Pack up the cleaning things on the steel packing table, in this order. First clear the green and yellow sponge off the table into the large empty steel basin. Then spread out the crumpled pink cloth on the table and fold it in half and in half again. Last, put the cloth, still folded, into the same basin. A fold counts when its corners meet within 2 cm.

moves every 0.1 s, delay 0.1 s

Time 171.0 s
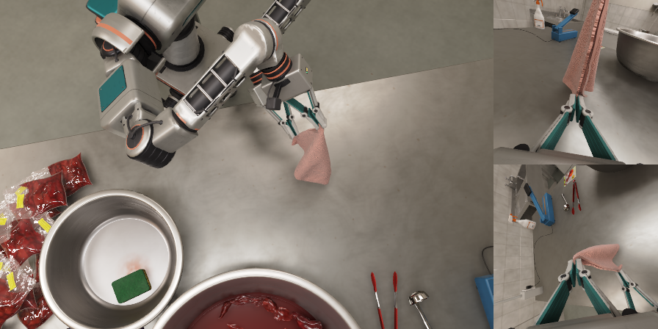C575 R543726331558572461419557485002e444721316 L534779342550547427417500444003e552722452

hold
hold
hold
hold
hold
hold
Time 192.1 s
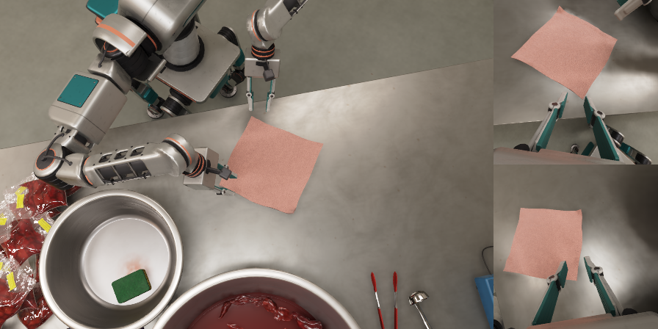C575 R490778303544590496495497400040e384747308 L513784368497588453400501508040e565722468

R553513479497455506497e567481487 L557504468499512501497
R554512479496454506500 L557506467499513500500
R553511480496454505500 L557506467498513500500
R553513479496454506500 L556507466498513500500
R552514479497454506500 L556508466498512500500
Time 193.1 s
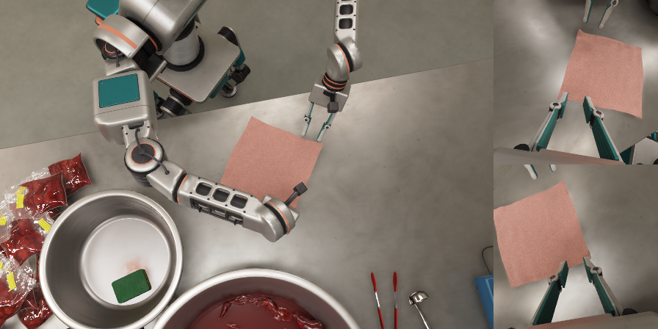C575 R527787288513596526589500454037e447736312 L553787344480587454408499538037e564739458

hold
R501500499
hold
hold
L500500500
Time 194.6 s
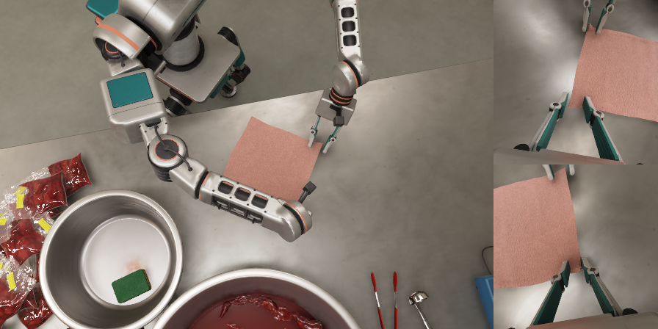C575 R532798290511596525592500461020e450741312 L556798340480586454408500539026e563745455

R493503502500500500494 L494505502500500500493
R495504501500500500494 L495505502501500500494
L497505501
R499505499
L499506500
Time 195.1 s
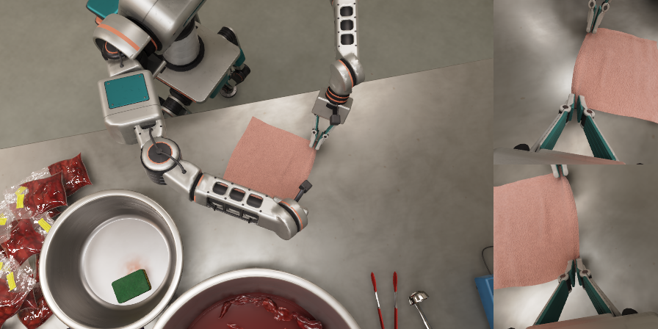C575 R530798290511596525592500461004e447741310 L554798341481586453408500539007e564745456

hold
hold
R496490500499500497500 L496491501499500496500
R492475502497500494500 L493476503498500493500
R486463504496500490500 L486464505496500490500
R479455508495500488500 L479456508495500488500
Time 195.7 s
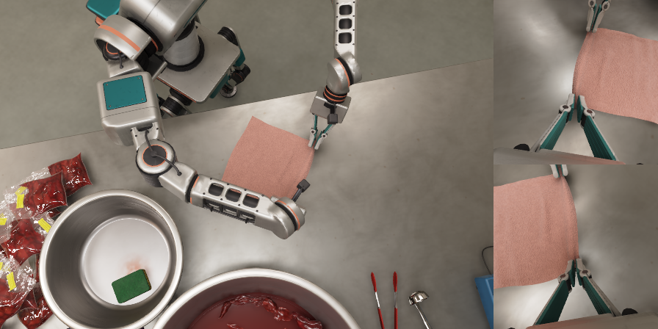C575 R528794291516596523592494461004e440739308 L552794341485586452408506539007e565741457

R472459512495500488500 L471460512495500488500
R467469513496500489500 L467469512496500489500
R462476514496500489500 L462476513496500489500
R458478517496500489500 L457478515496500489500
R454483519496500488500 L453484518496500488500
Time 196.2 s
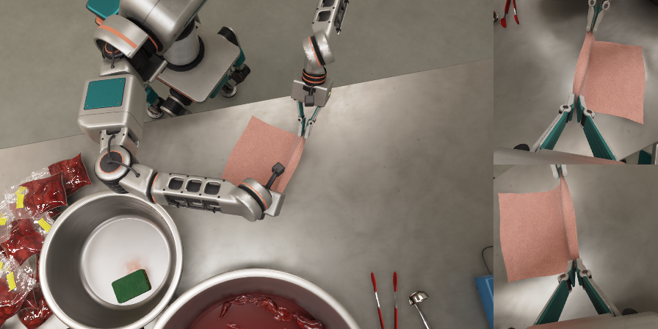C575 R516780296531594516590477462004e416738304 L539780346499584446410523538007e564727462

R452492519496500489500 L452492518496500489500
R452502519496500489500 L452501518496500489500
R453507519496500489500 L453506517495501489500
R456513518496500489500 L455513517496501489500
R459520516496499489500 L458520515496501489490
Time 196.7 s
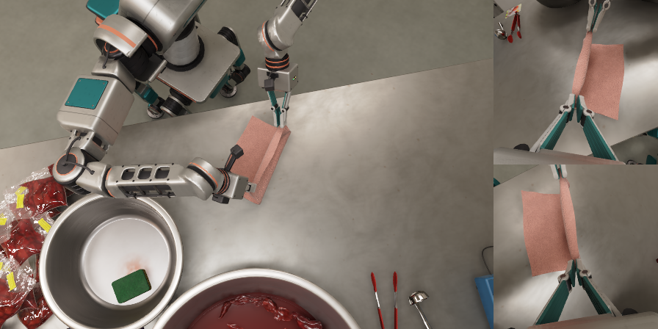C575 R498779303546588510584460464004e388747306 L521779353512580441415539536006e559718463

R465527514496499489500 L464527513496500489500
R470531512496499489500 L469532511495500489500
R477535510496500489500 L477535509495500488500
R484536507496500489511 L483537507495500489510
R488528505 L488527504497500492500e488509482
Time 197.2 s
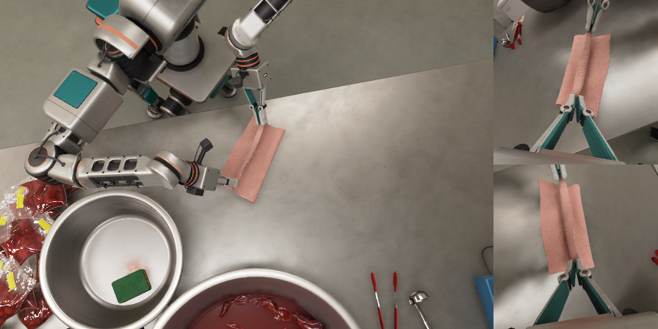C575 R487791308558581504578446467004e367756315 L510791357523573436422554533004e551715455

R490514505499500495525 L490514504498500495525e494509488
R491502505 L491502504e498506494
R491498504500500499514 L491498504500500499508
R493497503 L492497503
R494497502 L494497502
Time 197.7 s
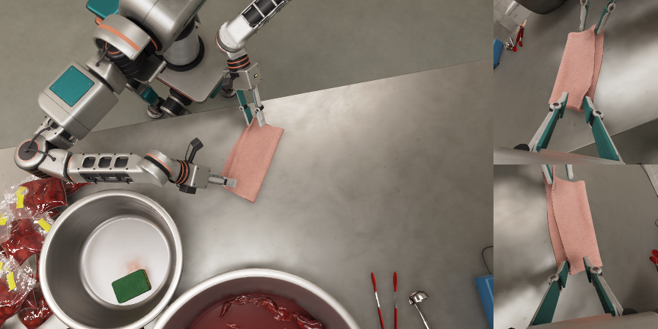C575 R483794310562578503575442468036e360758319 L506794359527571435425558532036e549717452

L496498502
hold
hold
hold
R490479501501502501500 L508480515500499501500
R483461503503505501500 L518461529499497502500
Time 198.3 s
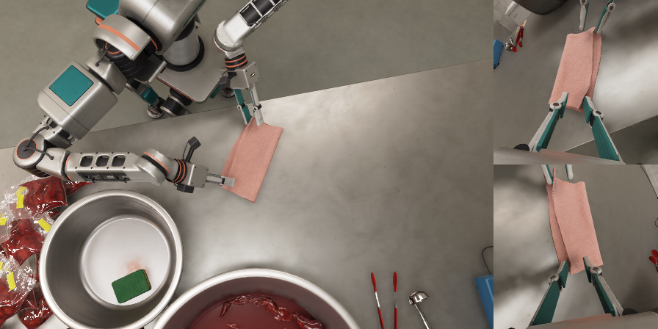C575 R482793310562578503575442468036e360758320 L505793360527571435425558532036e549716453

R489455514507515501500 L536450539497491506500
R503466528512525502500 L551453541495485510500
R518484537516533502500 L566463537494478515500
R528496541517537503500 L575469533492474517500
R531500543518538502500 L578471532491471518500
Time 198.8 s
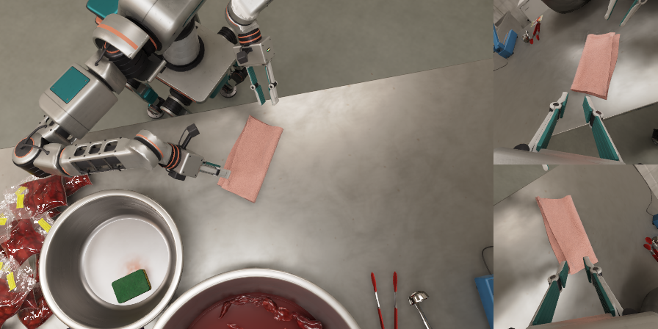C575 R482781317560580497564449442036e364755317 L522777373529571435415550516036e563711475

R532502545518538502500e556476473 L578471532491470518500e531508560
R533504545518539502500e564471474 L579473531491470519500e525508558
R533504544518539502503 L579474531491470519500e521509558
R532503545518539502500 L579473531491470519500e518513552
R532503544518539502500 L579473531491470519500e514512549
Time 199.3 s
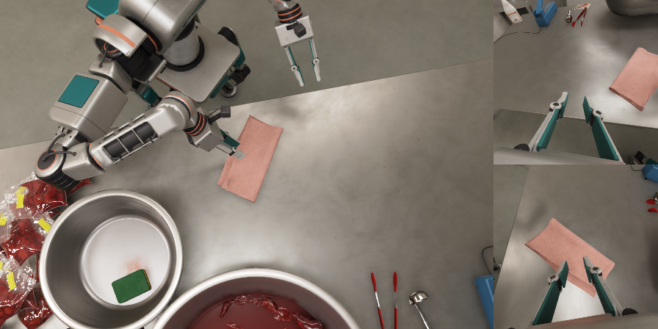C575 R494782334553583487526469409036e389745306 L552766385536571440407526475036e573715498

R532504544518539502500 L579473530491470519500e511512544
R533504545518539502500 L575474529492472517500
R533504545518539502500 L555481522494479512500
R531504543517537502500 L532490513497488507500
R522503532513528501500
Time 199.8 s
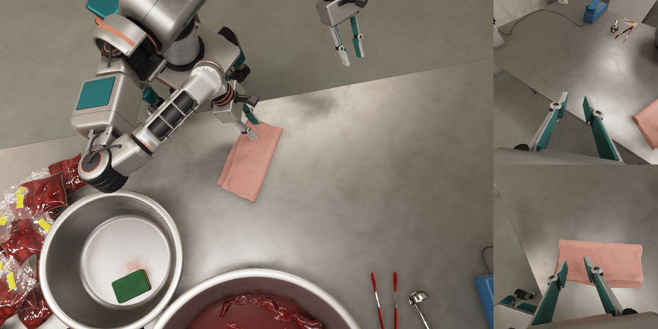C575 R508783353541589482471494404039e422735306 L580756395540574446419501441036e577719511

R512502519
hold
hold
hold
L500500500
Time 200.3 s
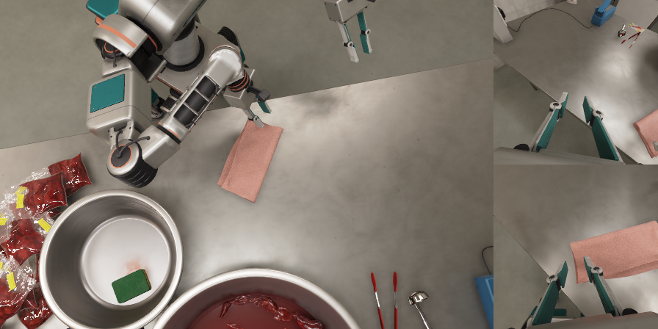C575 R512784358539591482458500409039e431734307 L581756396540574447420500440036e577719512

R499500497501502500500
R491501484504514501500
R482502468508527502500
R474504456512538503500
R470504450513544504497
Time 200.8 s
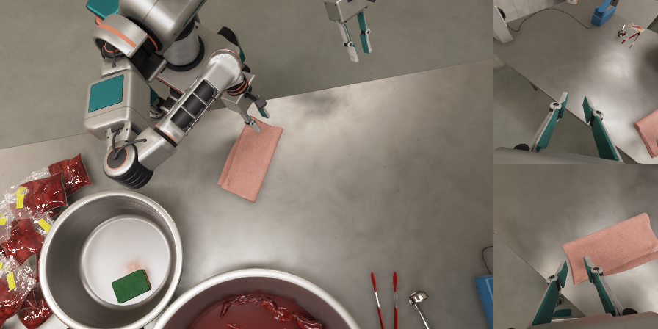C575 R508784351533592481439505421039e425735306 L581756396540574446420500440036e577719512

R469504448514546504500
R469504448514546504500
R469504448514547504500
R469504448514547504500
R469504448513547504500
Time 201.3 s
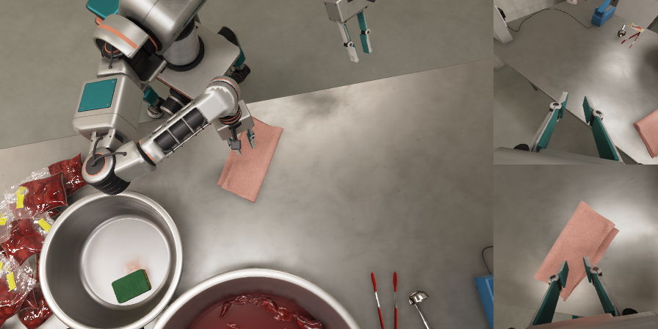C575 R495786331517597484405513473036e411741304 L581756396540574446420500440036e577719512

R469504448513546504500
R469505448513546504497
R471504451513544504500
R478503465509533503500
R487502480505519502500
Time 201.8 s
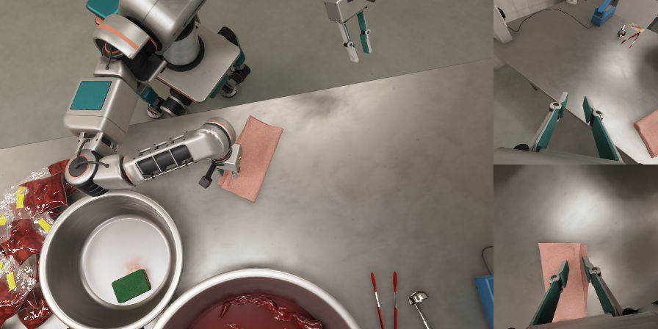C575 R484787312506600495406507533033e400745304 L581756396540574446420500440036e577719512

hold
R499500498
R500500499
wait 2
L500500500
hold
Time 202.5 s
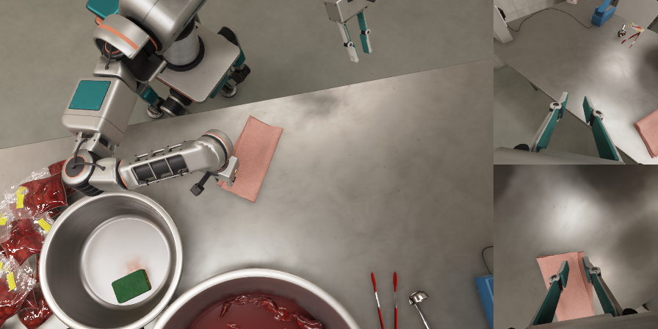C575 R483787310505600496408506539033e399745304 L581756396540574447420500440036e577719512

hold
hold
hold
R501500500
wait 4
R502512500e500501500
R505524500
R505530500
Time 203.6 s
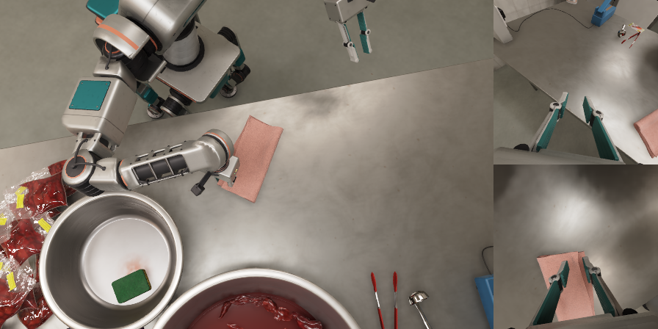C575 R483789310505600496408506539033e399746304 L581756396540574446420500440036e577719512

R503528500
R503519500
R503510499500500500491
R504505498
R505502498500500500490
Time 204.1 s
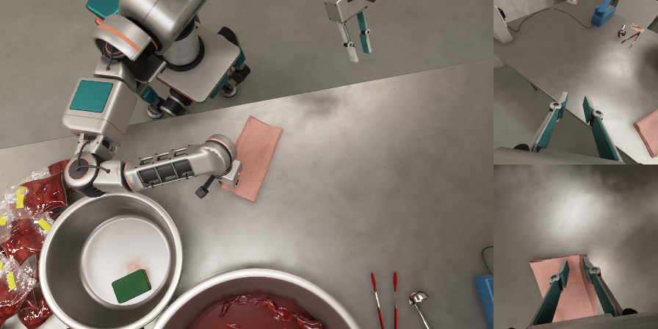C575 R485797310505600496408506539029e400748304 L581756396540574446420500440036e577719512

R506502498500500500490
R506501497500500500490
R507501497501500501493
R506500497501500502494
hold
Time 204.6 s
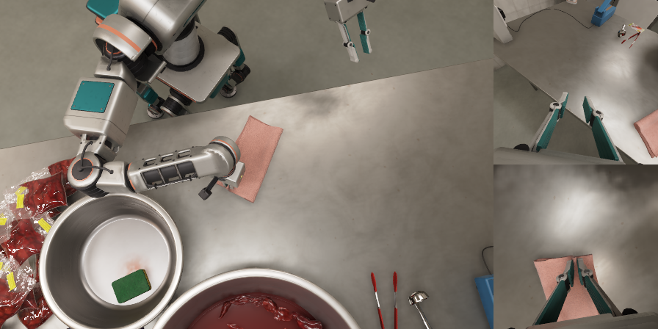C575 R487798309504600497408505539008e402748303 L581756396540574447420500440036e577719512

R502499499
R501499500
hold
R501499500
hold
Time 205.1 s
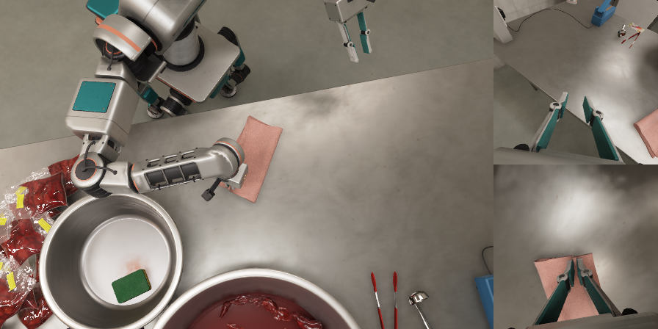C575 R488797308503600497408504539008e403748303 L581756396540574447420500440036e577719512

hold
R502484500502500505500
R506468501504500511500
R518450502506500516500
R531442504507500517500
R537446504505500513500
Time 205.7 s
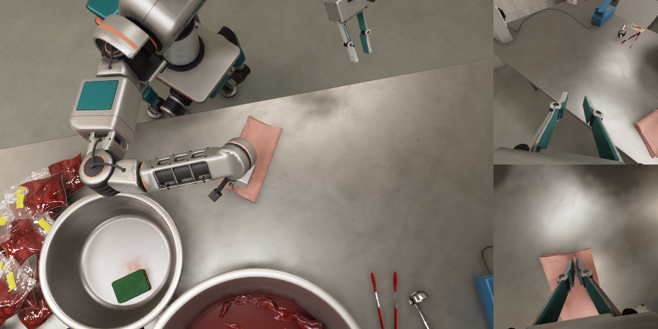C575 R492785308490599503408489539008e416738304 L581756396540574447420500440036e577719512

R536456504503500507500
R521472504499500499500
R503485503497500493500
R484501502493500484500
R471513501491500478500
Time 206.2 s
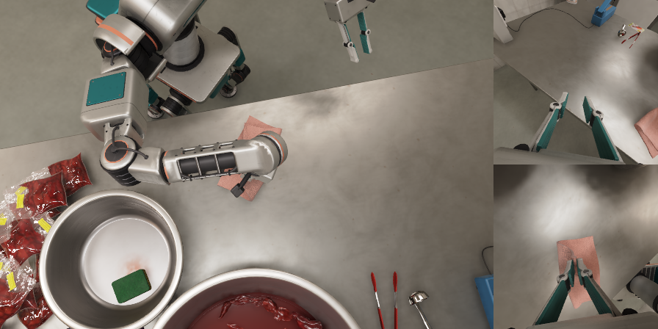C575 R499774310490599502408489539008e424731307 L581756396540574446420500440036e577719512

R464524501490500474500
R463530501490501475500
R467534502492501479500
R472536502494501484500
R478537502496500489500
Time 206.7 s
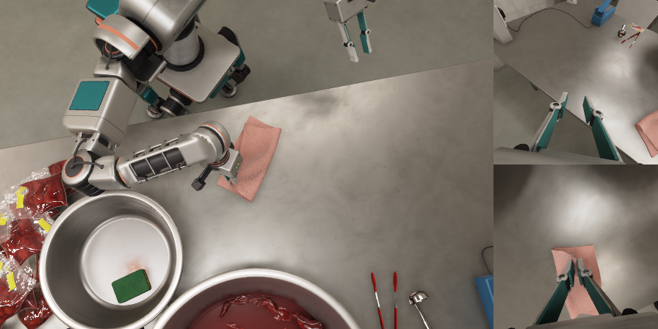C575 R485787310521597489411524538008e394748305 L581756396540574446420500440036e577719512

R484535501
R490529500500500500500
R495521499502500503500
R498513499
hold
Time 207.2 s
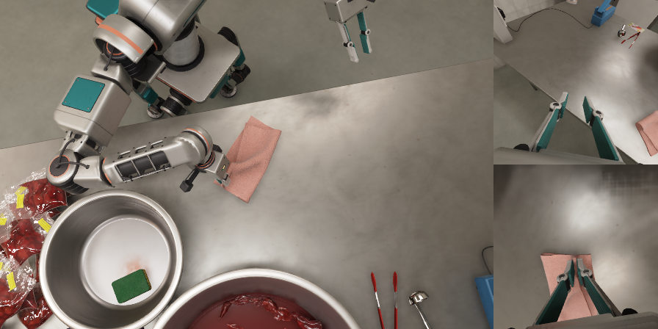C575 R482796310523597489411525538008e386753307 L581756396540574446420500440036e577719511

hold
hold
hold
L478509489503508500500
R500500500 L455517478506515500500
L435524469508522500500
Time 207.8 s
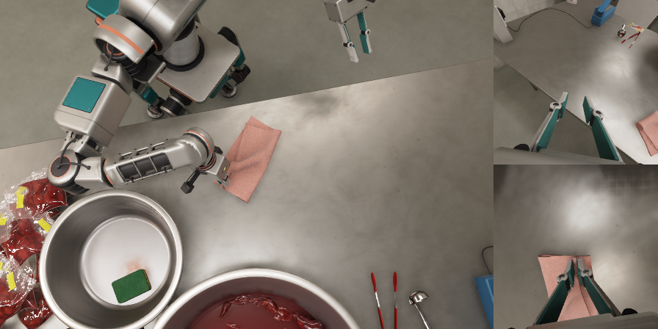C575 R482797310522597489411524538008e386753306 L579757395538575446418501443036e577719509

L428526465509524500500
L426527465509525500500
L426527465509526500500
L425528465510526501500
L425527465510526501500
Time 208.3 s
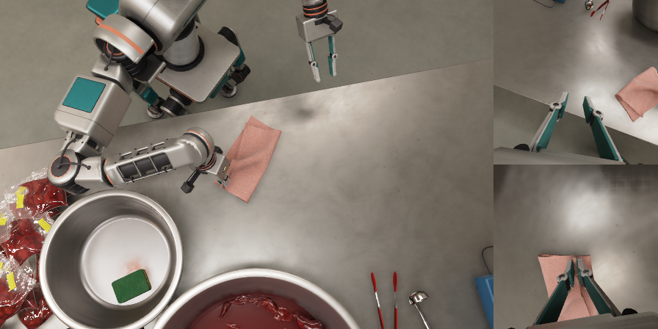C575 R482797310522597489411524538008e386753306 L551767382521582446404507472036e574720490

L425527465510526501500
L425527465509526501500
L425527465509526501500
L426527465509526501500
L426527466509526500500
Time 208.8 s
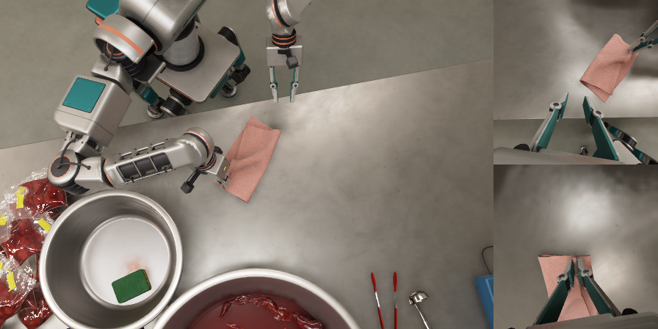C575 R482797310522597489411524538008e386753306 L522778368503589454401508507036e564723467

L429526467508525500500
L448519477506518500500
L470511487
hold
L497501499
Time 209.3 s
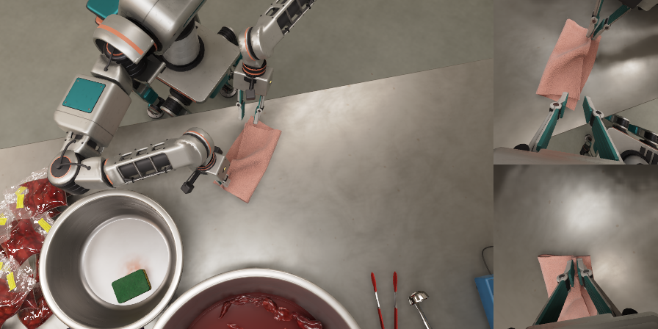C575 R482797310522597489411525538008e386753306 L500785358493593463406506533036e554726452

hold
hold
L500500500
L500501499
R500500500 L498509495500499500500
L496518491500498500500
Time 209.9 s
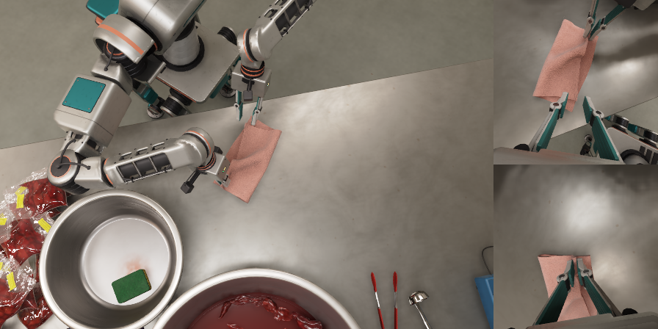C575 R482797310522597489411525538008e386753306 L500785358492593463406506534036e554727451

L495524490500497500500
L495525491
L496522494500498500500
L498520497
L500514498
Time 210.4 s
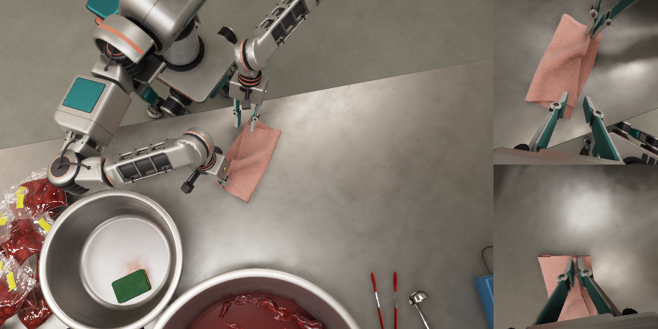C575 R482797310522597489411525538008e386753306 L499794355493593463405506531036e552731448

L503509499500500500489
L505504498
L506502498500500500478
L506501498
L506501498500500500480
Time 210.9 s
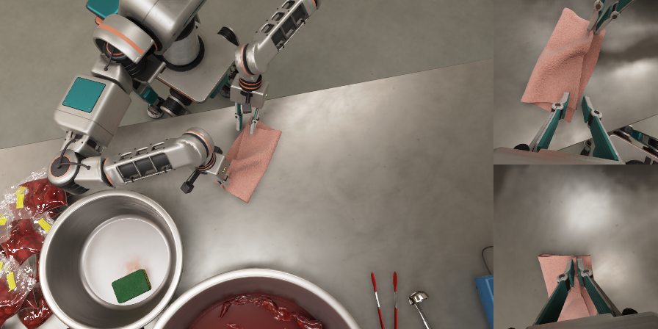C575 R482797310522597489411525538008e386753306 L500797354493593463405506531014e552733448

L507501498500500501500
L506500497500500502500
L505500498
hold
L501499500
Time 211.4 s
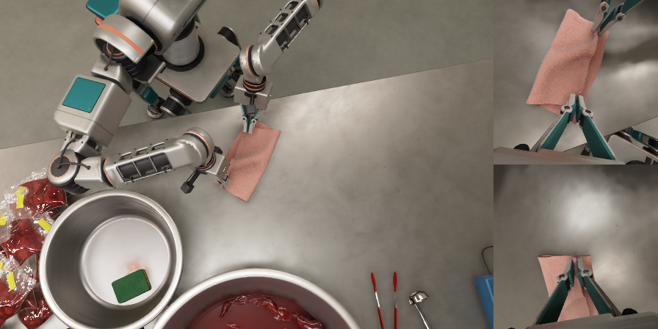C575 R482797310522597489411524538008e386753306 L502797353492593463405504531003e553734448

hold
L500499500
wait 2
R503485498500500502500e508491498 L505485501500501501500
R507471496501501503500 L511471502500502501500
R516460492501501504500 L521459501499503501500
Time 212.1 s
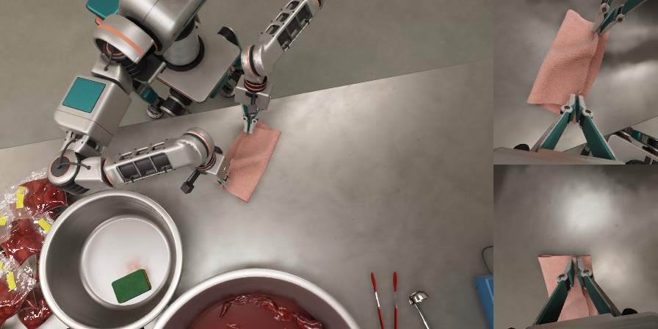C575 R482795310521597489411524538008e388751306 L503795353492593463405504531003e554732449

R523458489502502504500 L529458498499504501500
R531463484502502504500 L538462493499504501500
R538468479502502504500 L546467488499505502500
R544475477502502504500 L551474484499505502500
R548482474501502504500 L555481480498504502500
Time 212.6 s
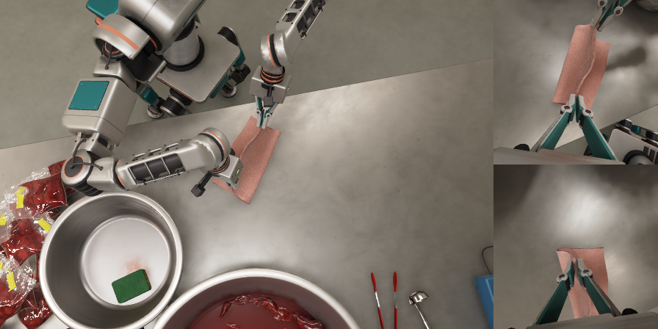C575 R492780304516598492411518541008e405743304 L515780351488592463407502536003e556727453

R551492472501502504500 L557492476498504501500
R551501472501502504500 L557501474498504501500
R550510473501502503500 L553510473499504501500
R546519474501503503500 L549519474499504501500
R541528476501503503500 L543527477498504500500
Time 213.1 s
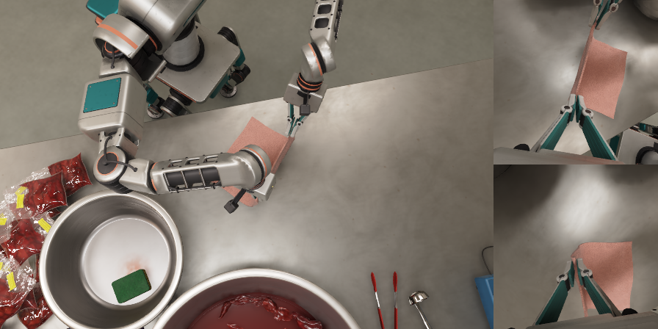C575 R511779294510599494411511544008e427739305 L537778342483591462409500541003e554732449

R535535480501502503500 L537534480498504500500
R527541485501502503500 L529540485498503500500e495534486
R519543489500502503500 L520542490499503500500
R510533493 L511533494499502500500
R505520496
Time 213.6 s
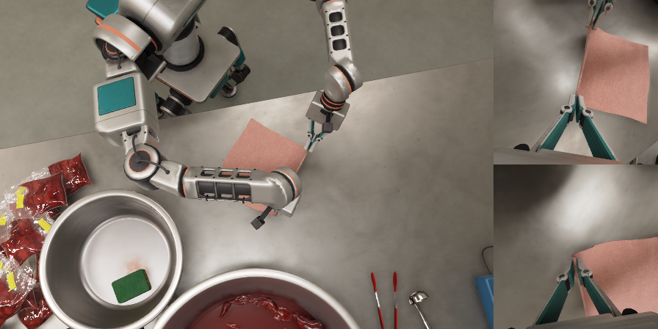C575 R523793287504600496412506547008e440744307 L549792335480590462411500546003e551744443

R501507499
R500502500500500500500
hold
hold
hold
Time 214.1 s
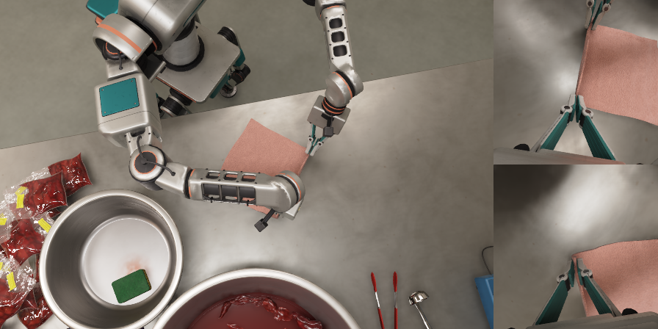C575 R524796287504600496412505547008e440745307 L550795335480590461411500546003e551745443

hold
hold
hold
Re499496500
Re498491501
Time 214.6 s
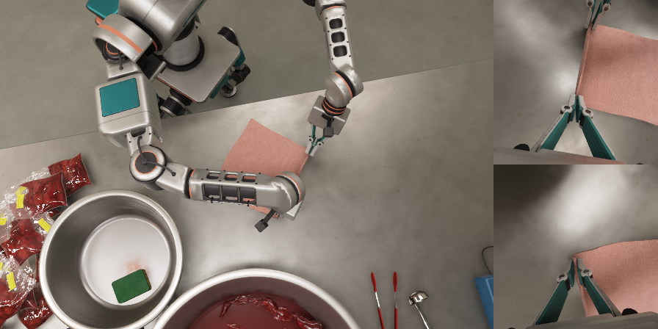C575 R524796287504600496412505547008e440745307 L550795335480590461411500546003e551745443

Re497486502
Re498484502
Re498481503
hold
hold
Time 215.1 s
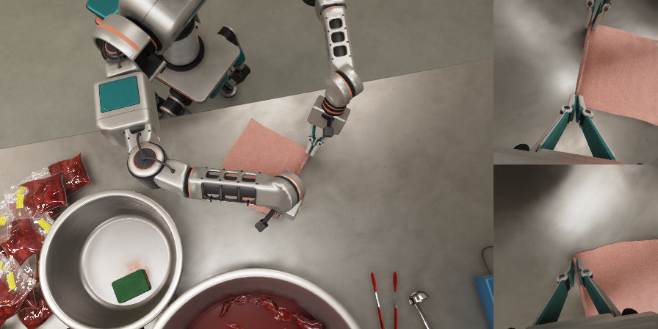C575 R524796287504600496412505547008e440739308 L550795335480590461411500546003e551745443

hold
hold
hold
R497485501498500497500 L497485502498501497500
R493469503497500494500 L493470504497501494500
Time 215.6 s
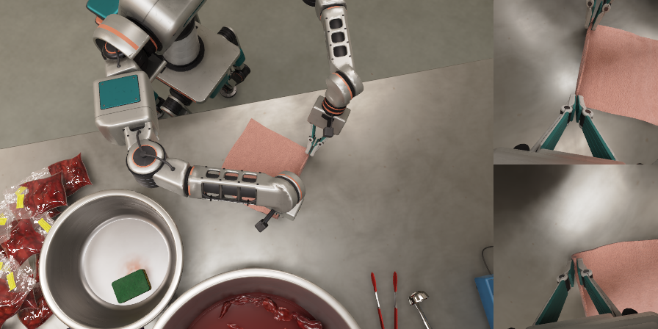C575 R524795287505600496412506547008e439738308 L550794335481590460411502546003e552745444

R487458506495500492500e467483496 L487459507495501491500
R480457510495500491500e459484495 L479458511495500490500
R473465513495500491500 L473465514495500490500
R467471516496500491500 L468470516495500490500
R461476519495500491500 L462475519495501490500
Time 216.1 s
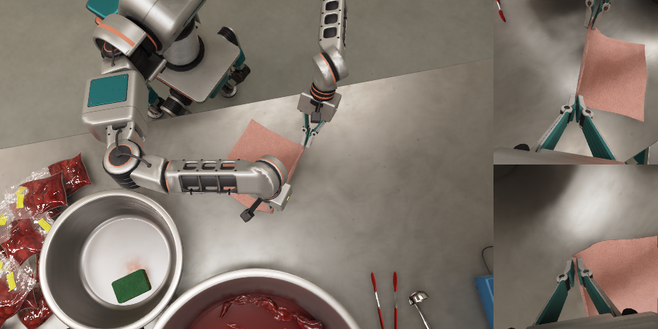C575 R516781290516598489413519546008e424734306 L542780338492589455412515546003e557735451

R456480521495500491500 L457479522495500490500
R453488523495500491500 L454488524495500490500
R452496523496500491500 L453497524495500490500
R452504523496500491500 L453505524495501490500
R453510523496500491500 L453510524495501489500
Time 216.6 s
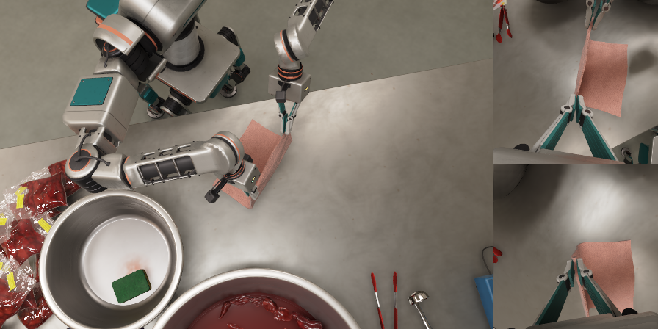C575 R499776299529594482417534544008e400739305 L525775347504585448416531544003e559726457

R455518522496500491500 L455518523495500489500
R458525520496500491500 L459524521495500490500
R464532517496500491500 L465531518495500490500e491500490
R469536515495500491500 L471535515495500490500e490502488
R477540512495500491500 L478539512495500490500
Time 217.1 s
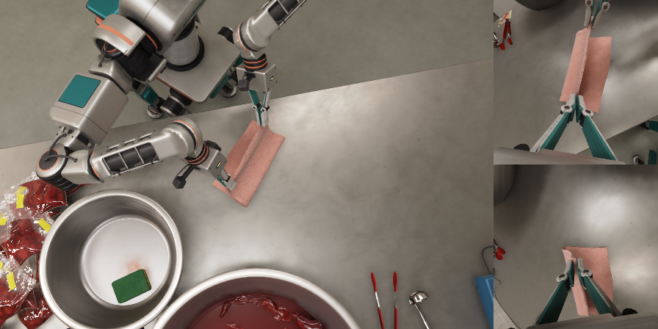C575 R484785307540588476422547542008e377750310 L510785355515580442421545541003e556723455

R483540508496500492500 L484540509495500490500
R490531505497500494500 L490530506496500492500
L495518503
hold
hold
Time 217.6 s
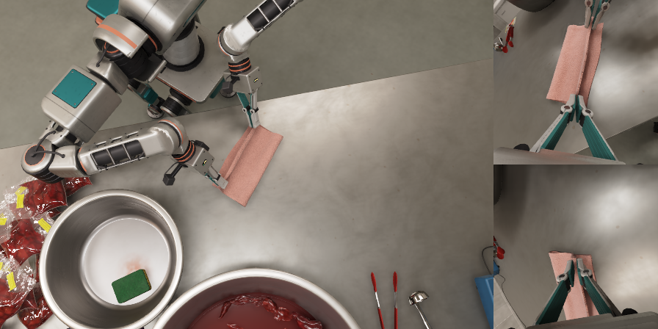C575 R480796309547584472426555539007e367756315 L506795357523575438426555539003e553725451

hold
hold
R497501502500500500507 L498499502500500500512
R493501504500500500521 L495498503500500500526
R491500505 L493497504
R490498506500500500523 L492496504500500500524
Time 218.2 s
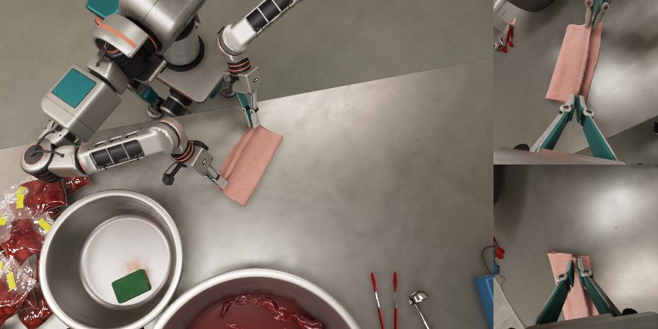C575 R478796309547584472426555539022e365756316 L505795358523575438426555539024e552724451

R491498505 L493497504
R493499504 L494498503
L496498502
hold
hold
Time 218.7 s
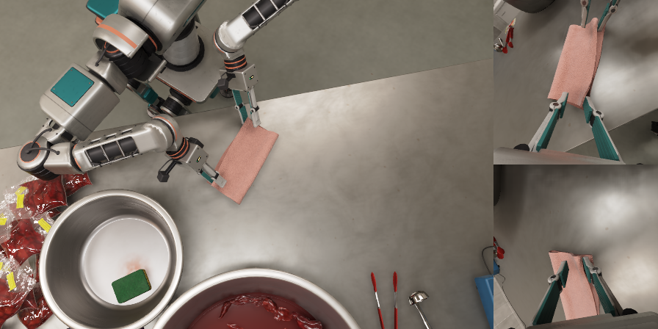C575 R476795311547584472426555539035e363757317 L502794359523575438426555539037e551723451

hold
R491477504500497502500 L509482512
R485458509499492503500 L519465524500498501500
R495454520496481507500 L534454534498493504500
R512467532494470512500 L545455536496488507500
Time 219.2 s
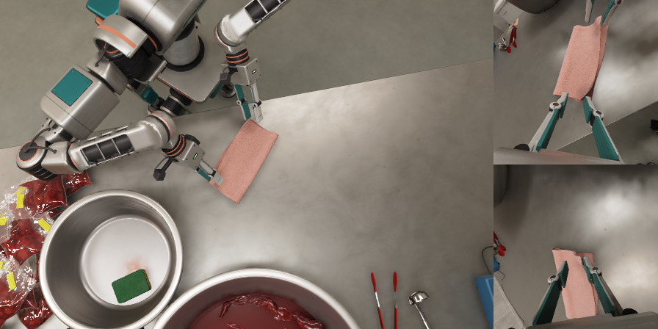C575 R473786313547584474422553534036e363756317 L507786365523575438424554537037e555719458

R530485539492462516500 L557464533494481511500
R541496542491458517503e566467471 L566471530493477513500
R544500544491457517500e571466474 L569473529492474515500
R544501544491457516500e574462481 L569474529492473515500
R544503544491457517500 L570475528491472516500
